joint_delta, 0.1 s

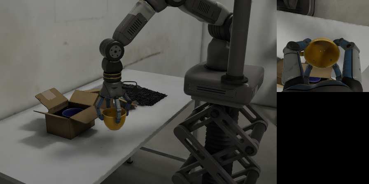R joints -55 56 80 -1 44 2, 284 379 109, 1 0 -100, 59 81 0, 72, tips 0 -47 123, 43 0 123, 0 39 123, -43 0 123. Torso joints 185. Camera -275 1170 534, 47 -82 -33, -86 -50 0

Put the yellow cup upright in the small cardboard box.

R505464516500520475485t500516497i468500491m500471491r531500491
